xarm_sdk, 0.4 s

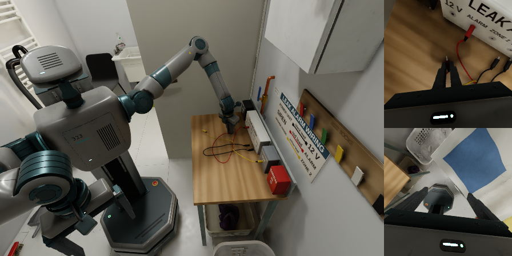R 512 -100 348, 0 0 -100, 0 -100 0, 128. L 272 707 19, 0 20 -98, 100 -2 0, 12. Base. Camera 816 -8 848, -60 44 -66, 65 76 -8
right.set_servo_cartesian([512.4, -100.3, 348.5, 179.9, 0.1, 0.0])
right.set_gripper_position(850)
left.set_servo_cartesian([271.8, 707.1, 19.0, -180.0, -11.6, 88.9])
left.set_gripper_position(78)
base.move(0.0, 0.0, 0.0)

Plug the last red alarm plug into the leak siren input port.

right.set_servo_cartesian([512.3, -100.8, 348.5, 180.0, 0.0, 0.0])
left.set_servo_cartesian([238.6, 677.2, 66.2, -178.8, -6.6, 100.6])
left.set_gripper_position(0)
